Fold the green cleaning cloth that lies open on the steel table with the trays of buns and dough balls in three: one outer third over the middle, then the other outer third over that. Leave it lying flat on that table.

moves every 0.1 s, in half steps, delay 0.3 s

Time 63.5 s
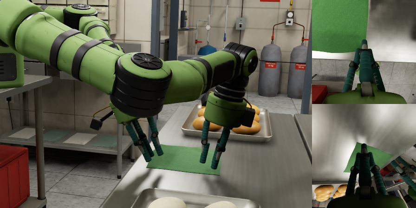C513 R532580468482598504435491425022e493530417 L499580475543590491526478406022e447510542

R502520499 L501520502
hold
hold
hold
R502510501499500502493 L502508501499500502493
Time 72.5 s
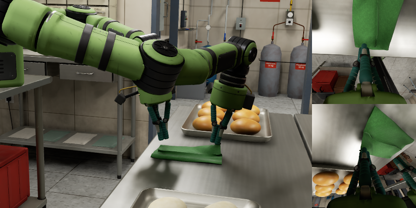C513 R540579502482598503435490425002e500527451 L506579507520598495530489405002e445510558

L506502508501500502520
L511506514
L513510519
L513516519
L511522514
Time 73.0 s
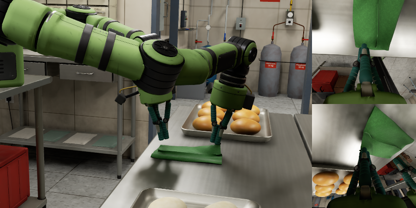C513 R540579502482598503435490425002e500527451 L506579508519598496530490405013e445511557

L506526508
L502528501
L500524500
L500518500
hold
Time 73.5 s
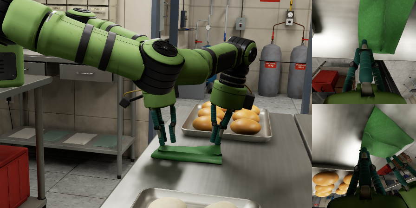C513 R540579502482598503435490425002e500527451 L508583511519598496530490405022e445513557

hold
hold
L498508499501500502495
L499510498501500502490
L499510498
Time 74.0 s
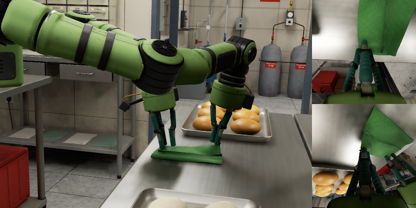C513 R540579502482598503435490425002e500527451 L508584511519598496530490405022e445514556

L499508498500500500496
L497508497
L497506497500500500495
L497506495
hold
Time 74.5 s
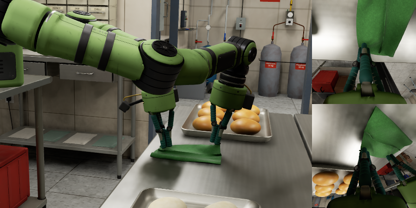C513 R540579502482598503435490425002e500527451 L508585510519598496530490405005e445514556

hold
L499508498
hold
hold
L497492497500500500500
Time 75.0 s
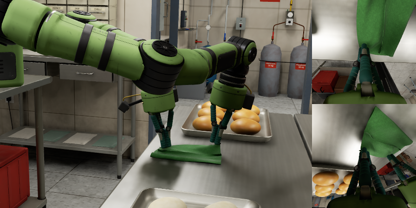C513 R540579502482598503435490425002e500527451 L508585510519598496530490405002e445514556

L495476494
L493464488501500498500
L491460483499500498500
L492470485
hold
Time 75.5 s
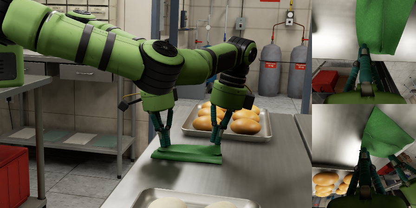C513 R540579502481598503435490425002e500527451 L507582509519598496530490405002e445513556

hold
hold
L500500500
hold
L501500502500500500524
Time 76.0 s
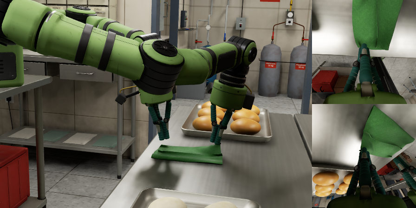C513 R540579502482598503435490425002e500527451 L506579507520598495530489405002e445511557

L506504508501500502500
L512508516
L512514516
L511518514
L506524508
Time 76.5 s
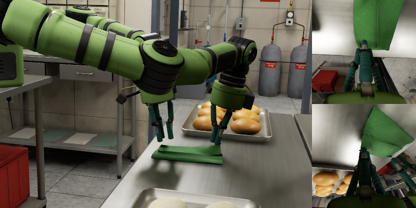C513 R540579502482598503435490425002e500527451 L507579508519598496530490405026e445511557

L503526503
L502526501
L500524500
L500516500
hold
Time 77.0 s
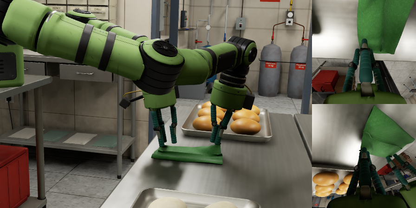C513 R540579502482598503435490425002e500527451 L508583510519598496530490405026e445514556

hold
hold
L500508500502500501494
L498508499502500501490
L497510497502500501490
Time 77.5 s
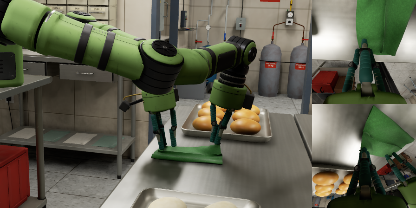C513 R540579502482598503435490425002e500527451 L508584509519598495530490405026e445515556

L497508497502500501492
L495508496
L495506496500500500495
L495508494
L495508494
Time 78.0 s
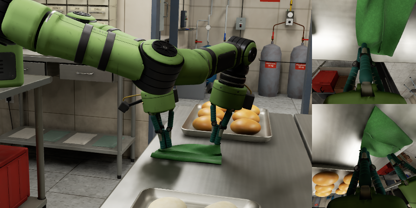C513 R540579502482598503435490425002e500527451 L508585509519598496530490405006e445515555

hold
hold
hold
hold
hold
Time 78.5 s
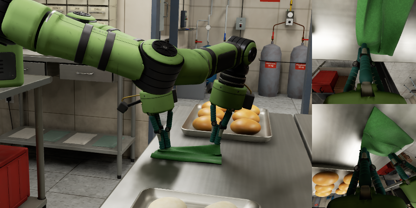C513 R540579502482598503435490425002e500527451 L507585508519598496530490405004e445515556

hold
hold
hold
L497492497
L497476495500500500500
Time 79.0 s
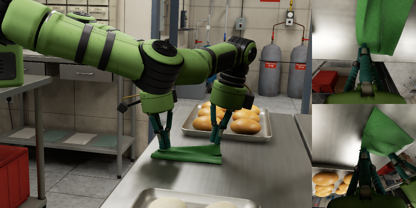C513 R540579502482598503435490425002e500527451 L507585508519598496530490405004e445515556

R501498496 L497464489501500498500
R498494491 L496458484499500496500
R495488482 L493462475500500494500
R495486469 L493468469498500493500
R494486458500500500490 L493474460498500491500e502480494
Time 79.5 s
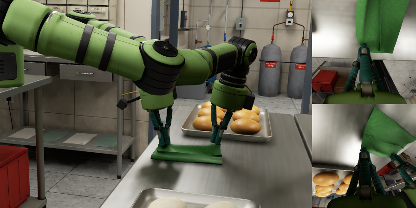C513 R540578502482598503435490425002e500527451 L507581507520598496530490405004e445513556

R494488452 L492484458498500491500e503486490
R493492462 L493492467e503490489
R494496477 L495496482499500496500e501496496
Le500498500
L500500500
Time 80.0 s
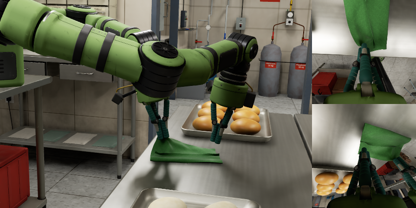C513 R539576494482598504435491425002e500527443 L505576500525597495529488405004e445510555

hold
hold
R500500513500500500524 L500502508502500509500
R502502528 L501504517502500515500
R503504545502500501500 L506508529502500515500
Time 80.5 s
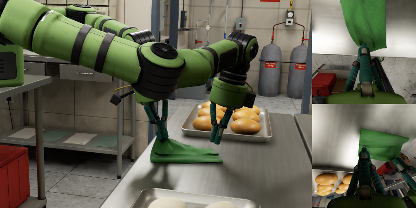C513 R538576493482598503435490425002e500527442 L505576499526596495529487405004e445510555

R505508554 L509512534
R503514551 L509516532
R504518543 L506516527
R501518530 L502514520
R501516519 L502512513
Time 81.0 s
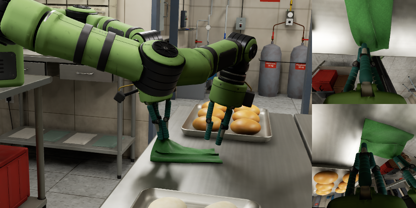C513 R539577501481598504435491425026e500527449 L506577504519598495530490405004e445511554

hold
hold
R502502501
hold
hold
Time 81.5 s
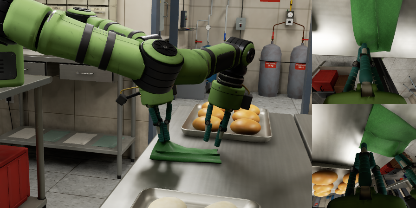C513 R539580505481598504435491425026e500527453 L506580506519598496530490405004e445512556

hold
R492508500500500500503
R484516497
R482522497
R487524496
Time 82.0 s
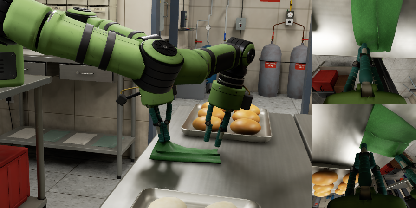C513 R539580505481598504435491425026e500527454 L506580506519598496530490405004e445512556

R492524498
R496522499
R500516500
hold
hold
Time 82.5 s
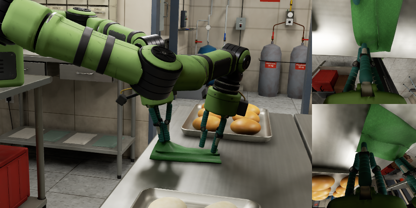C513 R537584505481598504435491425029e499530451 L506580506519598496530490405004e445512556

hold
R501510498499500502492
R503510497499500502490
R504510495499500502490
R504510495500500500490
